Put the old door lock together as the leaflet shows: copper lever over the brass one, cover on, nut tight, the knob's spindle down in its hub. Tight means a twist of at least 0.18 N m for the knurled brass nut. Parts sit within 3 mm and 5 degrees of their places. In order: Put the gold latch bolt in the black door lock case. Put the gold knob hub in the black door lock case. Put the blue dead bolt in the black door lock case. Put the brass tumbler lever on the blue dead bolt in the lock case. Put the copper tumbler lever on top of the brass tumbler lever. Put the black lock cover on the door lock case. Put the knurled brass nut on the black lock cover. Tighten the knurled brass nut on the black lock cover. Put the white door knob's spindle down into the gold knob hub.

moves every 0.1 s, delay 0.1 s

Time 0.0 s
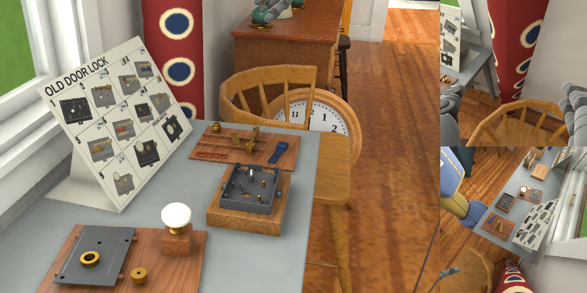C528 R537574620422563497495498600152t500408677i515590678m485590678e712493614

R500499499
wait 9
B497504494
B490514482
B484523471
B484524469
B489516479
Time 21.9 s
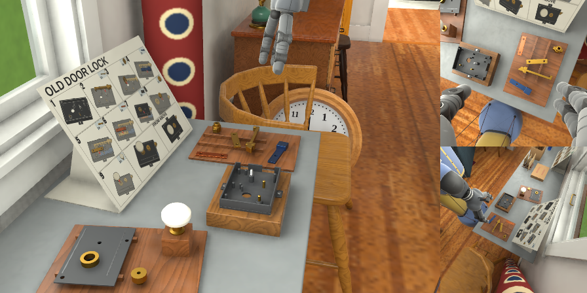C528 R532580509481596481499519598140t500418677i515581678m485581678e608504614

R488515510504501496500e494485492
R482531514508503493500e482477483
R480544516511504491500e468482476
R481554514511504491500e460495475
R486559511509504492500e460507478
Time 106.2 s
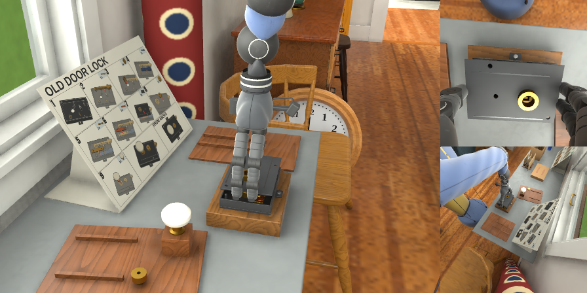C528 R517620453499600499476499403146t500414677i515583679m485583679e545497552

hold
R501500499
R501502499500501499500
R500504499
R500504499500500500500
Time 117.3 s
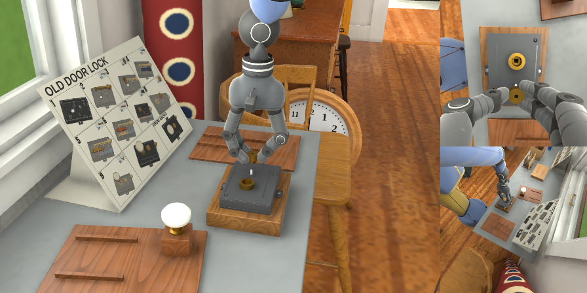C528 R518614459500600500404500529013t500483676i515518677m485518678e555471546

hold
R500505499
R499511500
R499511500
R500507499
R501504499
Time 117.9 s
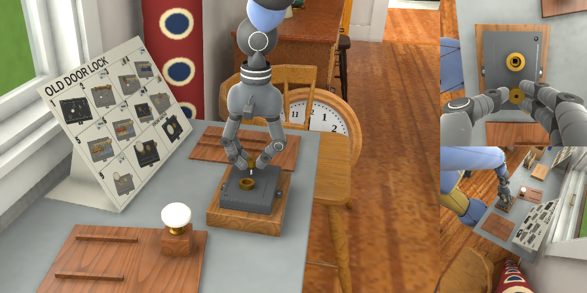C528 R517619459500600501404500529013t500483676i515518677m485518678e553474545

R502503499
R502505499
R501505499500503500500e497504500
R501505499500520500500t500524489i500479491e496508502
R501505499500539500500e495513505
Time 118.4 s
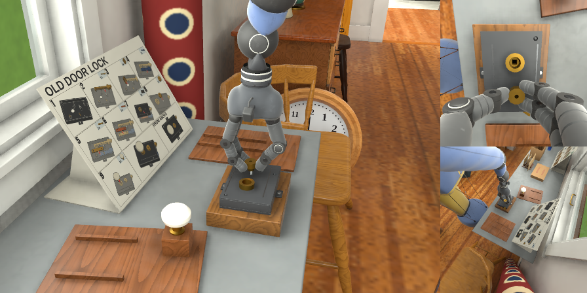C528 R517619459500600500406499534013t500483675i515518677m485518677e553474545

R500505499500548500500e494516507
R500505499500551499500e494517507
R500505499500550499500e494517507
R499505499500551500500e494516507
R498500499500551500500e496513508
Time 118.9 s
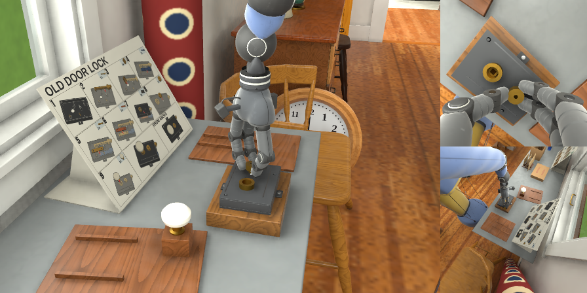C528 R517621459501600501468500595013t500482676i515517677m485518677e551480547

R498499499500549500500
R498499500500550500500
R498499500500551500500e498513508
R498499501500550500500
R498499501501549500500
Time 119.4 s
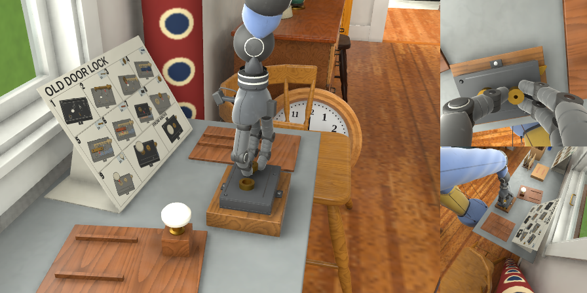C528 R516621459501600500564500577013t500482676i515517677m485518677e549488552

R499499501501549500500e498511508
R499499501500550500500
R499499501500550500500e499511508
R500499502500549500500
R500499501501548500500e499511507
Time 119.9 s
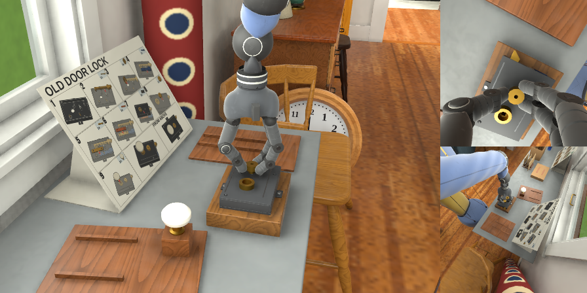C528 R516621460501600500600499505013t500482676i515517677m485518677e548492555

R500499501501548500500
R501499501500548500500e499511505
R501499501500548500500
R501499501500548500500e499511505
R501499501500549500500
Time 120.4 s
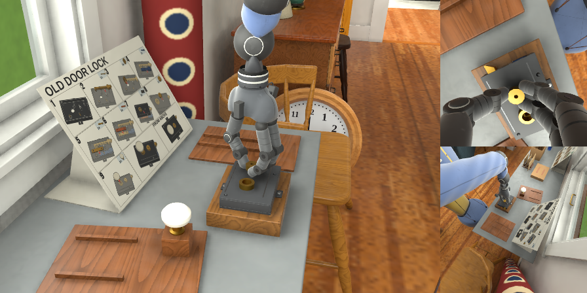C528 R516621460500600499566499425013t500482676i515518677m485518677e548497558

R501499500500548500500e499510504
R502499500501547500500
R502499500501548500500e499507504
R501499500500548500500
R501499499500549500500e499509504
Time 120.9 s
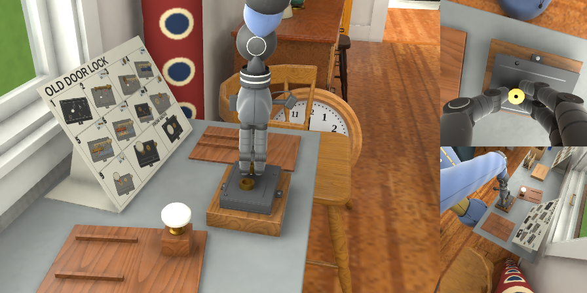C528 R517621460500600499475499403013t500482676i515518677m485518677e547502560

R501499499500548500500
R501499499500548500500e499508503
R501499499500548499500
R500499498500548499500e498508501
R500499498500544500500
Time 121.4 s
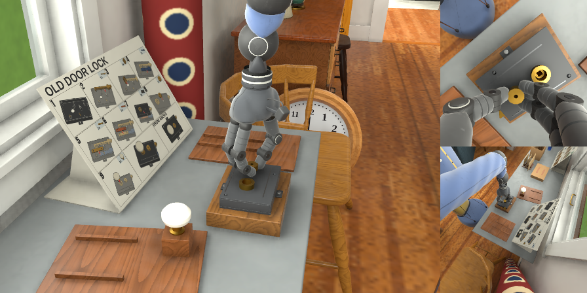C528 R518621460500600499409500458013t500482676i515517677m485517677e546506561

R500499499501527500500
hold
R500499500500502500500
hold
hold
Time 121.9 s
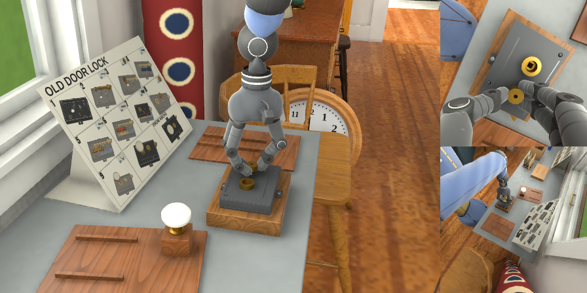C528 R518621460500600500402500481013t500482676i515517677m485517677e546507560

R500498500t500518492i500487495m500486494e502495500
Rt500505498i500496499m500496499e503490500
Rt500499500i500501500m500501500
R501497500500497501500t500498500i500502500m500502500e502494499
R501498500500483501500t500498500i500503500m500503500e503489498
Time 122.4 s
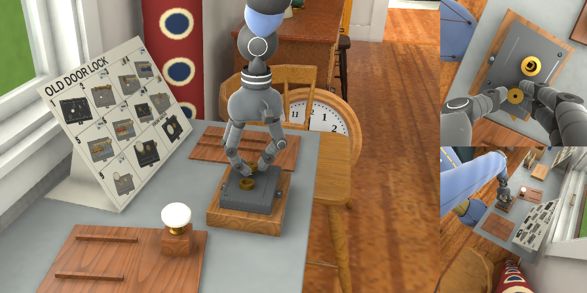C528 R517621460500600500402500481017t500479677i515519677m485518677e547504560

R501498500500467500500t500496500i500504500m500505500
R501498500500459500500t500495499i500506500m500505500e502494499
R500498501500456500500t500496500i500506501
R500498501500454501500i500502501e503493500
R500499500500453501500
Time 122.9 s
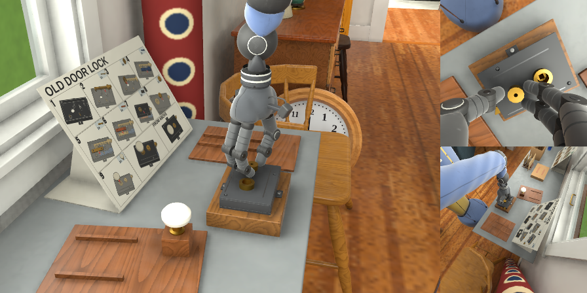C528 R517620461500600500434500425029t500474676i515526678m485524677e548499559

R500499499500452501500m500501501e502493498
R499499500500453500500
R499498499500455500500e501494498
R500499499500456500500
R500499499500455501500e500502500
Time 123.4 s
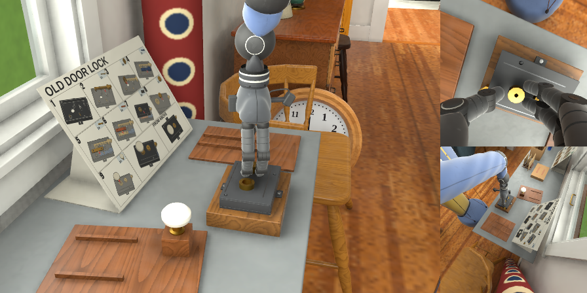C528 R516621461500600499516499401029t500473677i515525678m485525678e549495557

R499498499500454501500
R499498499500453501500
R500498498500453501500e500494496
R500499498500453500500
R500499498500452500500e500492494
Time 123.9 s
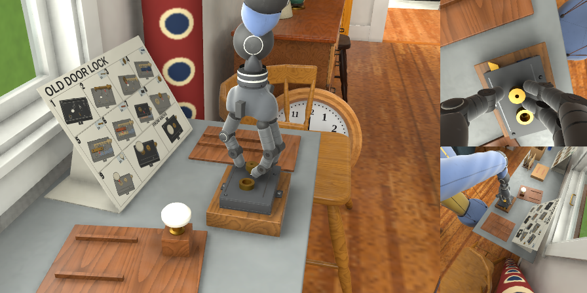C528 R516620460501600499590499456029t500473677i515525678m485525678e549492556

R500499498500451501500
R501498497500451501500e501491493
R501498497500450501500
R501498497500451501500e501491494
R502499498500451500500
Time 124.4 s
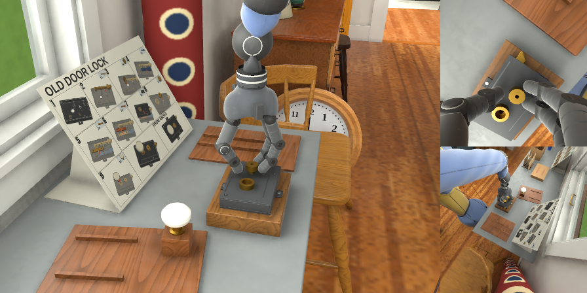C528 R515620460500600500589500545029t500473677i515525678m485525678e550486552

R502499498500450500500e501492493
R502499498500451501500
R502498498500450501500e503490494
R503498498500451500500
R503499498500451500500e502490494
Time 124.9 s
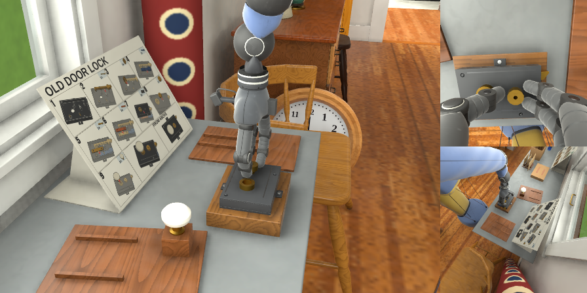C528 R516620459500600501517499599028t500475676i515525678m485525678e551480547

R503499498500451500500
R503499499500451501500e503491495
R502499500500450501500
R502499500500450500500t500505500i500495500m500495500e503491495
R502498500500451500500t500512500i500488500m500488500
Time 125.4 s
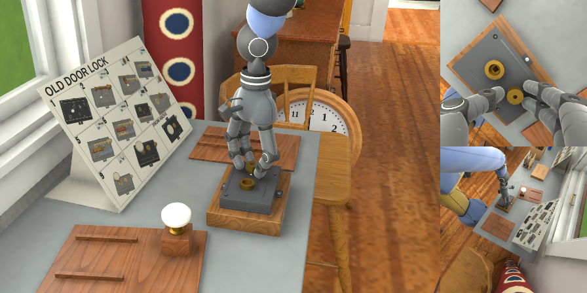C528 R517621459500600501438499579029t500474677i515525678m485525678e552475544

R502498500500451500500t500507498i500495498m500494498e504490495
R502499500500463500500t500500499i500497500m500498500
R501499500500483500500t500507497i500495498m500494498
Rt500517494i500487496m500487496
R501498499t500527489i500480492m500480492
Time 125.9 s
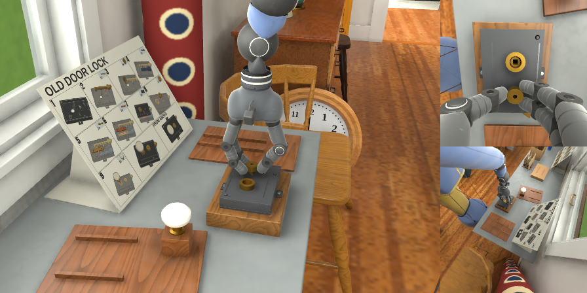C528 R517621459500600500404500529014t500481676i515517678m485518678e554471542

Rt500522491i500484494m500484494
R501498499500513500500t500520492e494517513
R500498498500532500500t500522490i500483493m500482493
R499499499500544500500t500521491m500483493
R499498498500548500500t500523490i500482493m500481493
R499498498500550500500t500526487i500480491m500479491
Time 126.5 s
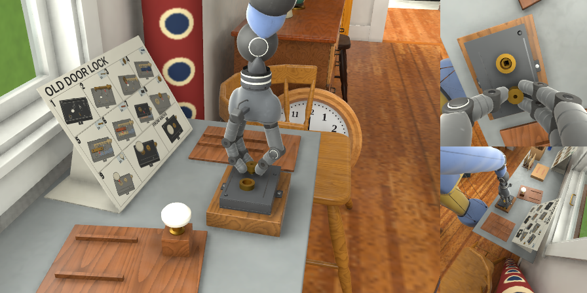C528 R517621459500600500423500563013t500481676i515517678m485518678e552477546

R499499499500550500500
R499498499500549500500t500526488e497513506
R499498499500549500500i500480492
R499498499500549500500
R498498500500550500500e497512506
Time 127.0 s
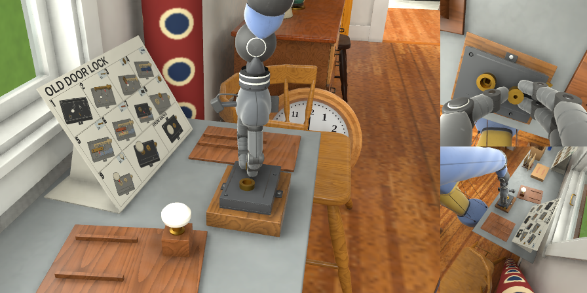C528 R517621459500600500505500600013t500482676i515516678m485518678e550484550

R499498500500550499500
R499498500500549500500e498511506
R499499501500549500500
R499499501500549500500e499511508
R499498501500550500500t500524489i500480492
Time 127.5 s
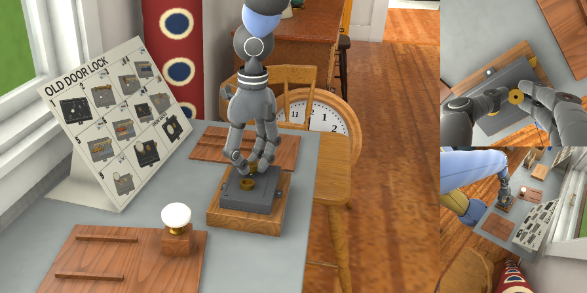C528 R516621459501600500583500556013t500482676i515517678m485518678e549490553

R500498501501549500500
R500499501501548500500e498511505
R500499501500547500500
R500498501500545500500e501502504
R501499501500544500500e502498502
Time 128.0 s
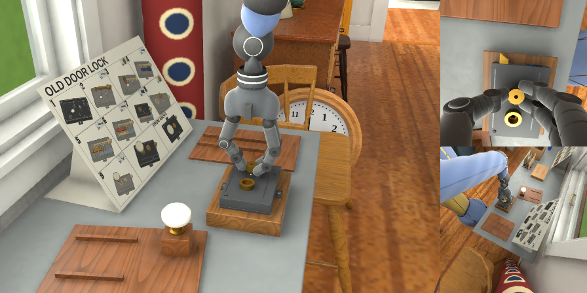C528 R516621460501600500595499470013t500482676i515517678m485519678e548495557

R501499500500546500500t500522489m500479491
R501498500500547500500
R501499500500548500500e499509505
R501499500501547500500
R501498499501547500500
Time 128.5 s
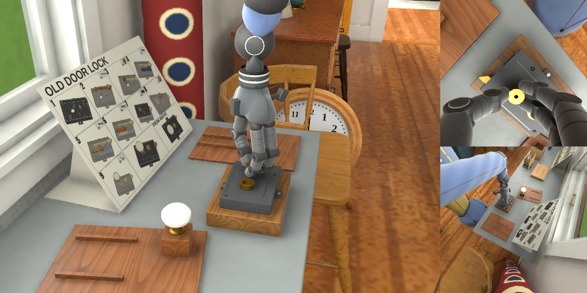C528 R517621461500600499539499408013t500483676i515517678m485519678e548497558

R501499499500548500500e499509504
R501499499500548500500
R501499499500548500500
R501499499501547500500e498509502
R500499499501548500500t500519492i500483493m500483494
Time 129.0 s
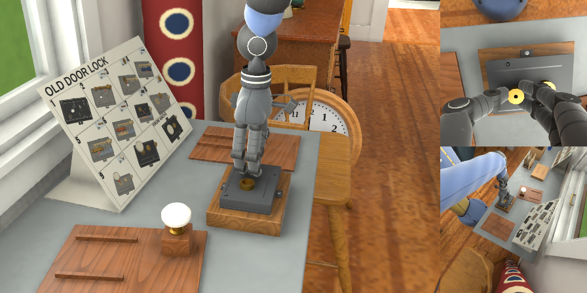C528 R517621460500600499453499412013t500482676i515517678m485518678e547502560

R500499499500548500500t500507497i500493498m500493498e499507501
R500499499500548500500t500499500i500501500m500501500
R500499499500539500500t500499500i500502500m500502500
R501499500500520500500t500498500i500504500m500504500
Rt500498499i500504500m500505500
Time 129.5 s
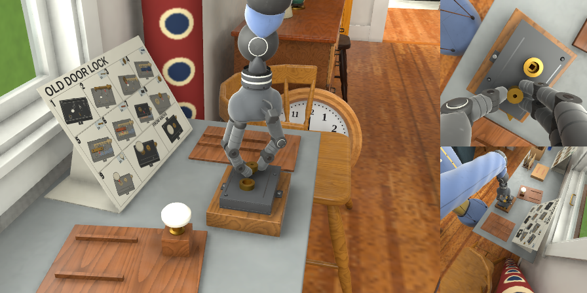C528 R517621460499600500402499480018t500478677i515519678m485519678e547506561

Rt500495500i500507500m500505500
R501499498501500500500
Ri500503500
R501499499500500500500t500499500
R501498500500491500500e502497503
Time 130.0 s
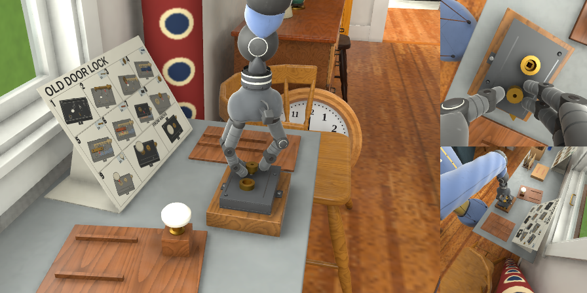C528 R517621460499600500402500481029t500474677i515526678m485525678e546505560

R501498501500472500500
R501497500500458500500
R501498500500453500500e503493502
R500498500500452501500
R500499500500453501500
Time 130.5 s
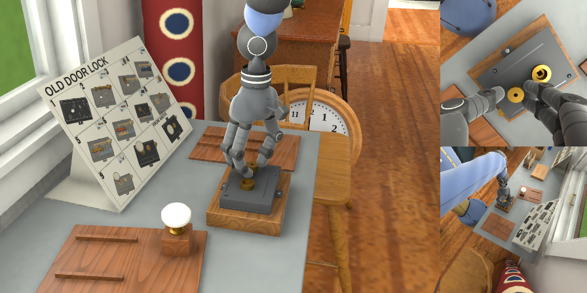C528 R517621460500600500425500433029t500474677i515526678m485525678e547502560

R500499500500453500500e502495500
R499498500500453500500
R499498499500453501500e502493498
R500499499500452501500
R500499499500452500500e501493497
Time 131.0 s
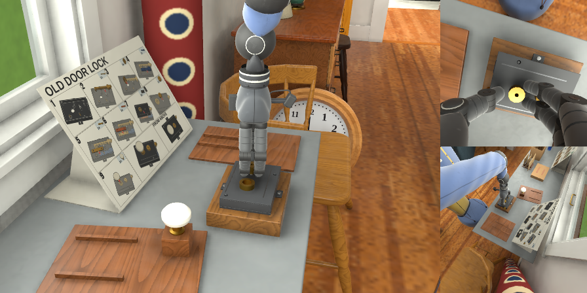C528 R517621461500600499505499400029t500474677i515526678m485525678e548499559

R499498499500453500500
R499498498500453501500
R500499498500453501500e501493497
R500499498500453500500
R500498498500453500500e501492495
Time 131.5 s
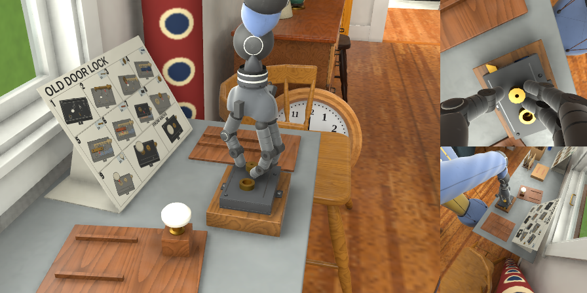C528 R516621460500600499581499442029t500474677i515526678m485525678e549494557

R500499498500452501500
R501498497500451501500e501491495
R501498497500451501500
R501498497500451501500e501491494
R502499498500450500500
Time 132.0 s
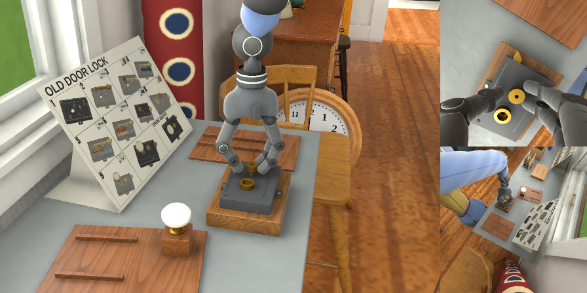C528 R516620460501600500596500528029t500474677i515526678m485525678e549489553

R502499498500450500500e501491494
R502499498500451501500
R502498498500451501500
R503499498500450500500e502491495
R503499498500450500500
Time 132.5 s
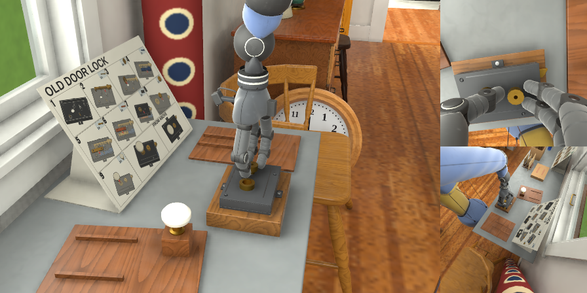C528 R516621459500600500527499596028t500475676i515526678m485525678e550482549

R503498499500450501500e503490494
R503499499500450500500
R502499500500451500500e503491495
R501499499499452500500t500504500i500495500m500495500
R502499500500451501500t500512500i500487500m500488500
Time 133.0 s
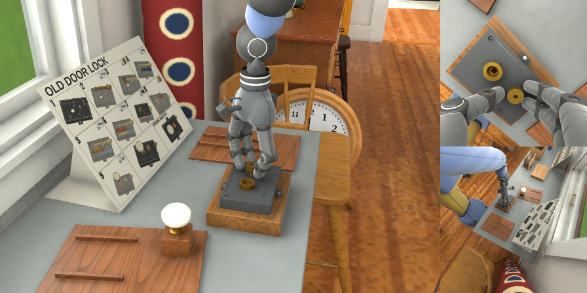C528 R517621459500600501438500579029t500474676i515525678m485525678e552476545

R503499500500451501500t500506498i500494498m500495498e503491495
R502498500500463500500t500514494i500489495m500489495
R501498499500483500500t500523488i500485492m500482491
Rt500524488i500483493m500481492
Rt500519492i500487496m500485495
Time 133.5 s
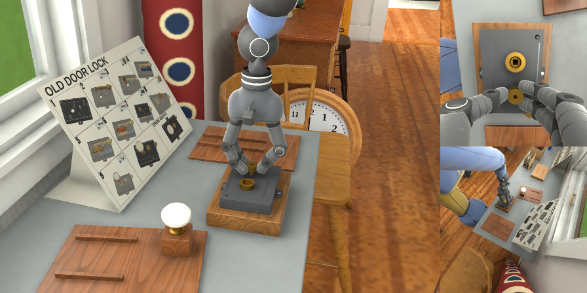C528 R517621459500600500404500529014t500481675i515517676m485518677e553473543

Rt500519492m500484495
R500498499500513500500t500522490i500485494m500482493
R500498498500533500500t500521490m500483493e497509505
R500498498500546500500t500518492i500488495m500485494
R499498498500550500500t500521491i500486495m500483494e496512507
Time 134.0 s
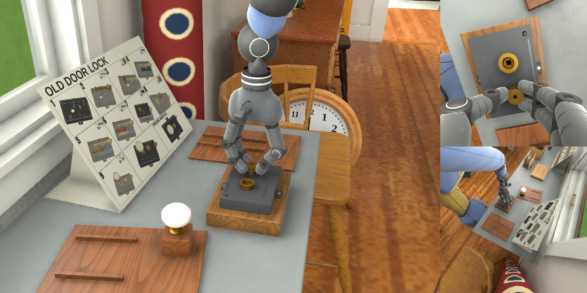C528 R517621459500600500418499558014t500481675i515516677m485518677e553474544

R499498498500549499500t500524489i500484494m500481492
R499498498500550499500e496513507
R499498499500550500500i500484493m500480492
R499498499500549500500e497512508
R499498500500549500500
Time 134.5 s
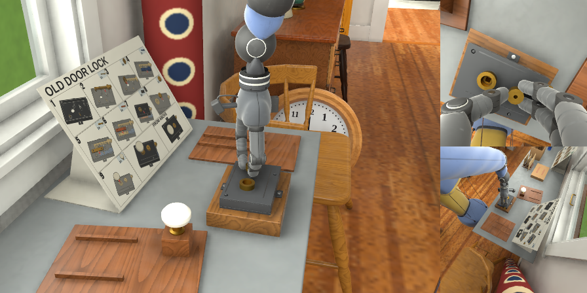C528 R517621459500600500497500600013t500482675i515516677m485518677e551480548

R499498500500549500500
R499498500500549500500e498512508
R499499500500549500500
R499498500500550500500e498512507
R499498501500550500500
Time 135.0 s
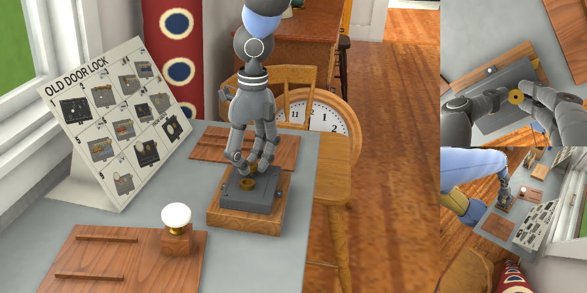C528 R516621459501600500578500562013t500482675i515517677m485519677e549486551

R499499501500549500500e499511508
R500498501500550500500
R500498501500550500500
R500499501500549500500e499511507
R501499501501548500500
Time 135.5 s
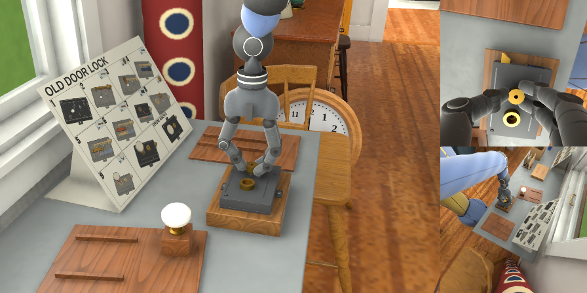C528 R516621460501600499597499474013t500483675i515517677m485519678e549492555

R501498500501547500500
R501498500500547500500t500522489m500478491e499511505
R501499500500547500500
R501499500500548500500e499510505
R501498500500548500500
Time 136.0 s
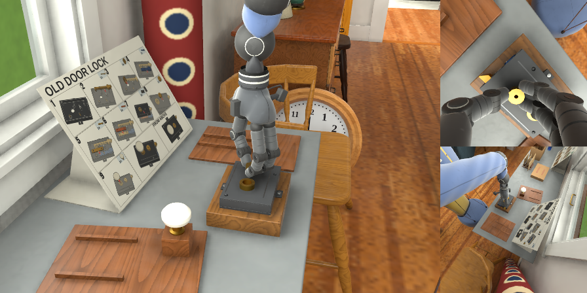C528 R517621461500600499533499406013t500483675i515518677m485519678e548498559

R501499500501548500500e499507504
R501499499501548500500
R501498499501548500500
R501499499500548500500e499509503
R501499499500548500500
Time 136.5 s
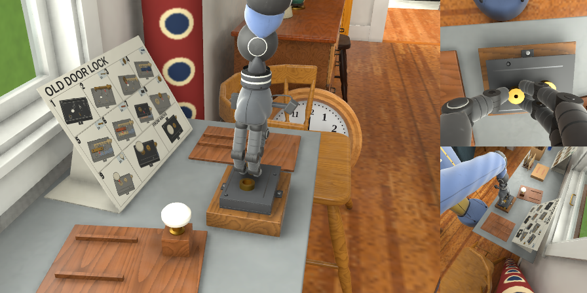C528 R517621460500600500454499411013t500482675i515517677m485518678e547502560

R501498499500547500500t500514494i500489496m500487495e498509501
R500499499500548499500t500503499i500498499m500498499
R500499499500546499500t500499500i500501500m500501500e498507500
R500499499500531500500t500498500i500503500m500503500
R501499499501513500500t500498499i500504500m500504500
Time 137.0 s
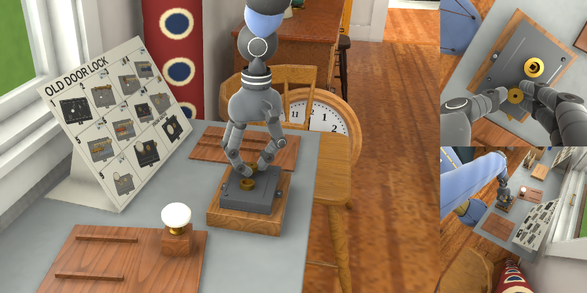C528 R517621460500600500403500476018t500479676i515518677m485520678e546505560

hold
R501499499t500499499i500503500
R501499499500498500500i500501500
R501498500500483500500
R501497500500465501500e503496503
